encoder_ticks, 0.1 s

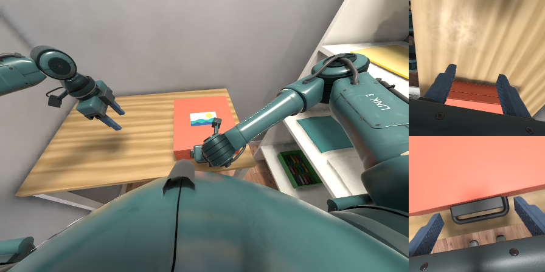R joints 88 23 -116 130 -136 83 117, 359 -62 83, 48 0 -88, -1 -100 0, 105. L joints 96 57 -98 102 97 -76 -46, 479 248 182, 8 -17 -98, 100 2 8, 60. Torso joints 413. Base. Camera 103 -10 533, 60 -8 -80, -13 -99 0
3047,2305,731,3526,500,2995,3384,105,3143,2700,927,3208,3147,1187,1526,60,413,0,0,2048

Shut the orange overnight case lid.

3063,2306,753,3553,528,3019,3389,105,3143,2700,927,3208,3147,1187,1526,60,413,0,0,2048
